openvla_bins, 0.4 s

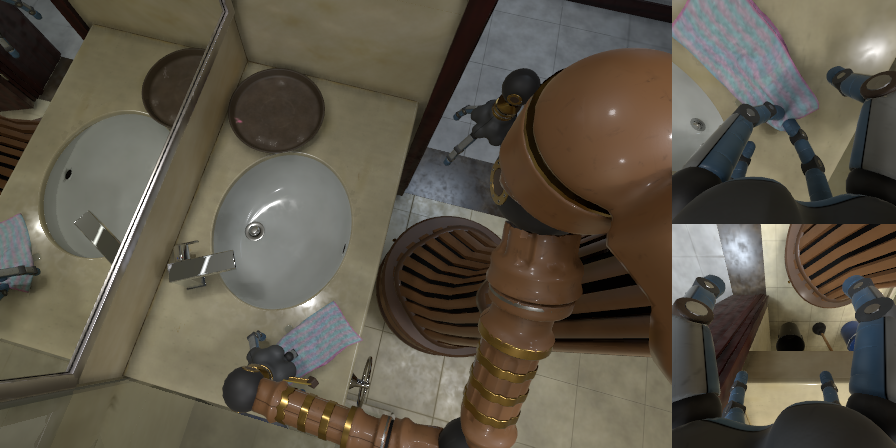R 427 -238 1195, 0 28 96, -87 47 -14, 195, tips 0 -110 179, 109 0 179, 0 109 179, -109 0 179. L -143 366 1036, 11 18 98, 62 76 -21, 155, tips 0 87 179, 12 0 178, 0 -87 179, -10 0 178. Camera 1955, 1 -28 -96

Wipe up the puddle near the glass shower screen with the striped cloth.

128 128 128 128 128 128 255 128 128 128 128 128 128 128 128 128 128 128 128 107 126 128 127 133 147 202 128 128 128 128 128 128 128 128 128 128 128 128
